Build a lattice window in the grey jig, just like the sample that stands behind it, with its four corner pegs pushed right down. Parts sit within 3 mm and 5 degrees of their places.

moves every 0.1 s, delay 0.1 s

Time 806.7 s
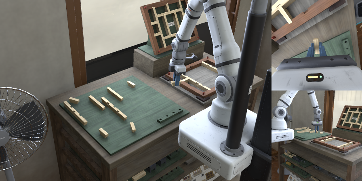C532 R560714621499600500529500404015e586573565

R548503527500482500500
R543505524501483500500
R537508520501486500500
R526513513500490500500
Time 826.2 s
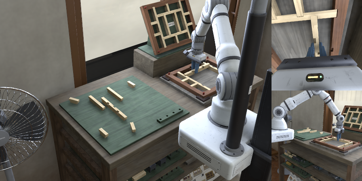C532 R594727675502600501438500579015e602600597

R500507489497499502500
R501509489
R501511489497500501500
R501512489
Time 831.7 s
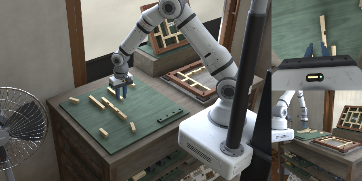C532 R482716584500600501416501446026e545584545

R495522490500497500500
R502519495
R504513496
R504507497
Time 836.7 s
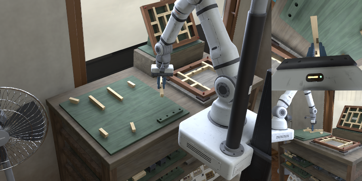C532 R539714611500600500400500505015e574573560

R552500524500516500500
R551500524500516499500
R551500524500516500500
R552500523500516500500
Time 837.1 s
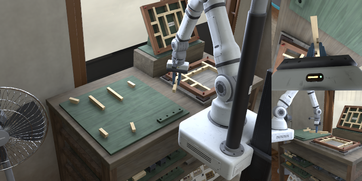C532 R560714621500600500404500528015e585573565

R553500524500516500500
R553500524500516500500
R552501524500516500500
R552501524500516500500
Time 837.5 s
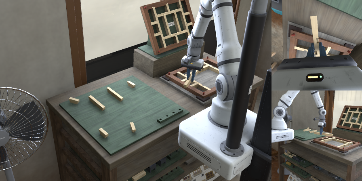C532 R581714631500600500414500550015e597574571

R552502523500516500500
R552503523500516500500
R547505520500514500500
R540508517500512500500
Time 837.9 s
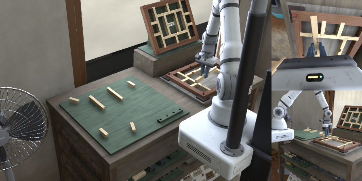C532 R605715643500600500430500571015e610579578

R527513511501508499500
R516516507501505500500
R508515503
R504511500
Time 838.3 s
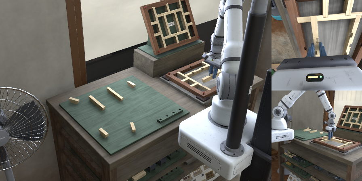C532 R614720647501600500438500578015e614583582

hold
R501502498
hold
hold
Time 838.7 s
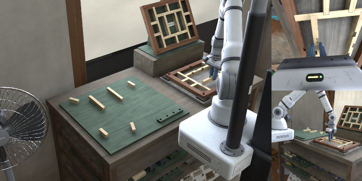C532 R615722648500600501438500578015e615585584

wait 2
R502501499
R502503499
R502504499500500500500
R501503499
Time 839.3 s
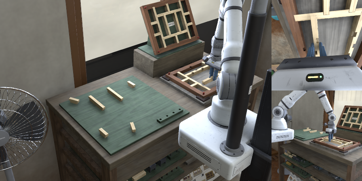C532 R615723648500600501438500578015e615585584

R501503499
R502504499
R502505499500500500500
R502505499501500499500
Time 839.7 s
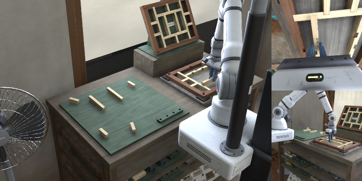C532 R615724648501600501438500579015e615586585

R502505499
R502505499
R502504499
R501503498
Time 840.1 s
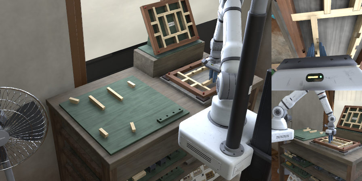C532 R615726648502600501438500579015e614587586

R500502497
R500502498
R501503498499500502500
R501505498
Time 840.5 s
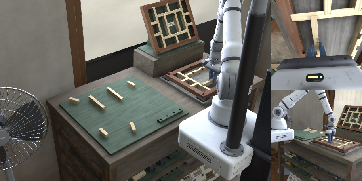C532 R615727648502600502438500579015e614588587

R501506498
R501506499
R501505499
hold
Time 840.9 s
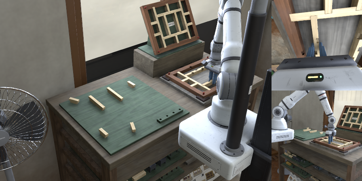C532 R615729648501600501438500579015e615589588

R501502499500500501500
hold
hold
R500500498500500500500
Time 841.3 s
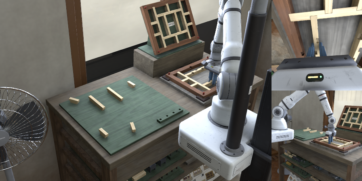C532 R615730648501600501438500579015e615589588

hold
hold
hold
R500501497500500500514
R500501497500500500508
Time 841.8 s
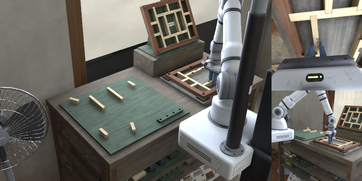C532 R615729648502600501438500579015e615589588

hold
hold
hold
R502500499
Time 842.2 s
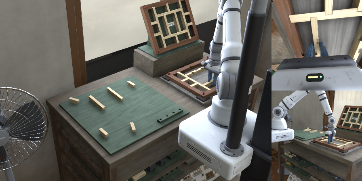C532 R615730647502600501438501579023e614589588

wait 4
R501501499500500501500
R502501499500500502500
hold
R502500498
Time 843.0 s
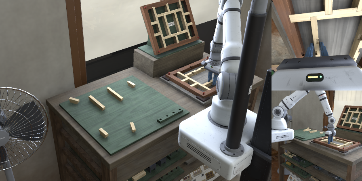C532 R615730647501600501438500579023e615589588

R501500498500499501500
hold
R502500499500500501503
R502495499
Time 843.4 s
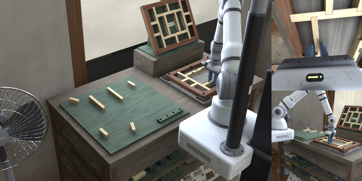C532 R615729647501600501438500578023e615589588

R502488500
R498478498500498500500
R491471496500497500500
R476472491500493501500
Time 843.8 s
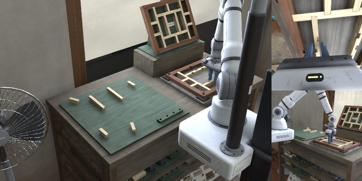C532 R615725647501600501438500578026e615586585

R462478488500489501500
R453486485499486501500
R450492484499486500500
R449497483500486501500
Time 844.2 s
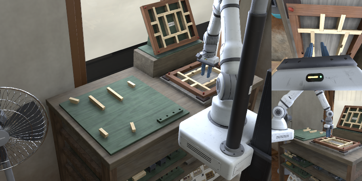C532 R600715643501600501427500569026e606578577

R449499484500485501500
R449500483500485501500
R448500484500486501500
R448500484500486501500
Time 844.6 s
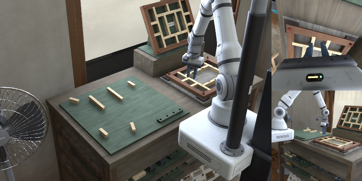C532 R578714636501600501414501552026e595576573

R449500484500485501500
R449500483500485501500
R449500482499486501500
R449501482499486500500
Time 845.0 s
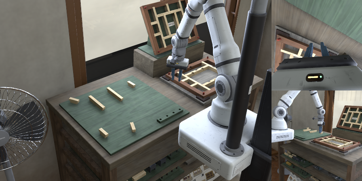C532 R556714629501600501406500533026e584576569

R450501482499486500500
R451502480499486500500
R451502479499485500500
R451503478499485500500
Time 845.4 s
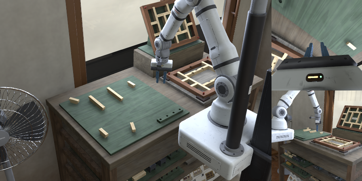C532 R532714622501600500401501510026e569578564

R452503478499486500500
R453503478499486499500
R455503477498486499500
R455505476498486499500
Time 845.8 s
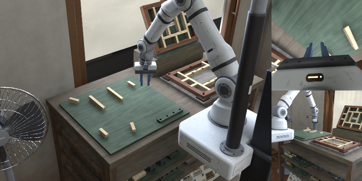C532 R512714616501600500400501492026e561580561

R456506476498486499500
R457507475498485498500
R459507475498485498500
R461509474498486497500
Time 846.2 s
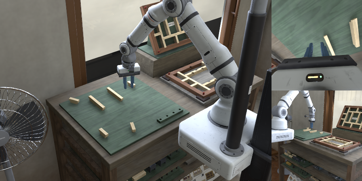C532 R490714609501600500404501471026e550586558

R463511473498486497500
R465515472498486497500
R468518471497486496500
R475523472497487495500
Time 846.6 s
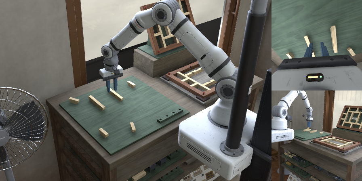C532 R468715602501600500413501451026e539594554

R485529473497489494500
R501535477497493494500
R515538481497497494500
R524537484
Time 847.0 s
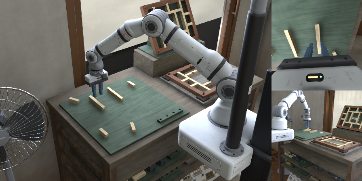C532 R451720597501600500422501438026e528606552

R527532484
R528526484
hold
R529520484
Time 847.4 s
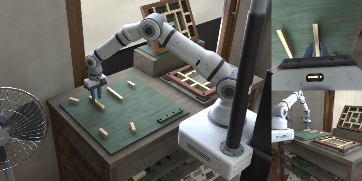C532 R451724597500600500422500438026e527608553

hold
R529521483
R529524483
R529527483
R530532483
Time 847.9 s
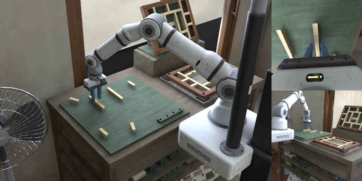C532 R451725597500600500422500438026e527609553

R530534483
R530534483
R529532483
R530528483
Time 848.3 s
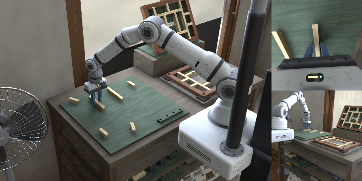C532 R451730597500600500422500438026e526611554

hold
hold
hold
hold
hold
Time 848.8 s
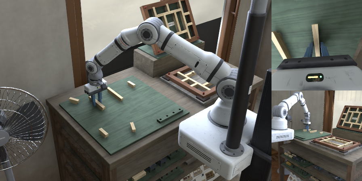C532 R451732597500600501422500438026e525613554

R529520482
hold
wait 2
R531520483496500492474
hold
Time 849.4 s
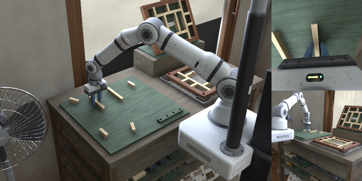C532 R451732597500600501422500438026e525613554

hold
R531521482
hold
hold
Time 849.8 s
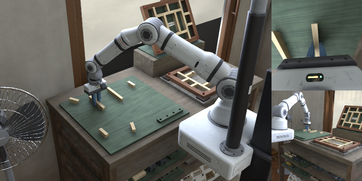C532 R451732597500600500422500438015e525613554

hold
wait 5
R531514482
R531505482
R532493484497500493500
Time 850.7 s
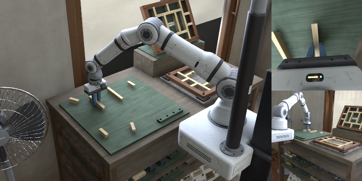C532 R451731597500600500422500438015e525612554

R537487486
R549487493497500493500
R562492499497500494500
R569499504
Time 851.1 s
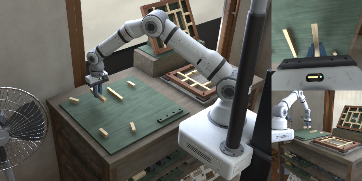C532 R455719599499600501422500438015e531602553

R570505506497500495500
R568509506
R566509507
R565509508498500496500
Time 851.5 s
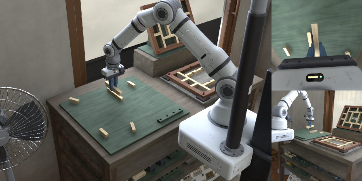C532 R475714607499600500422500438015e543591557

R564508508
R562507509498500497500
R561506509
R560506509498500498500
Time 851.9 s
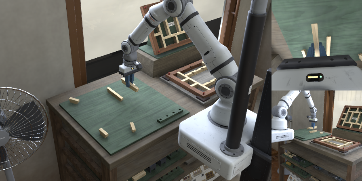C532 R497714616500600500422500438015e554585561

R559505510
R558504511
R557504511
R556503511499500499500
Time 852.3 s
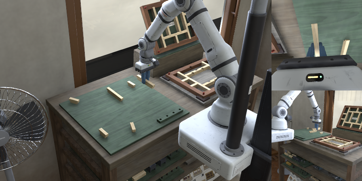C532 R518714625500600500422500438015e565582566

R555503512
R555503513
R554502514
R554502515
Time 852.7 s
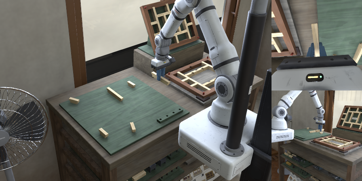C532 R540714633500600500422500438015e575580571

R553501516
R553501517500500500500
R553501517
R552501518
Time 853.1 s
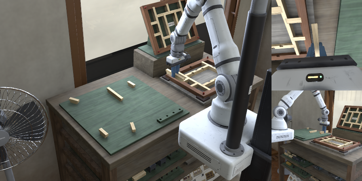C532 R561714642500600500422500438015e586580576

R551501520
R551502520
R551503519
R547504517
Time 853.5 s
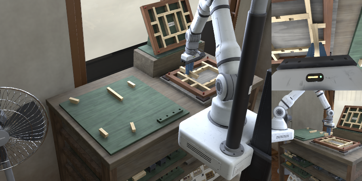C532 R582715651500600500422500438015e597582581

R539507514
R527512510
R516516505
R508515501
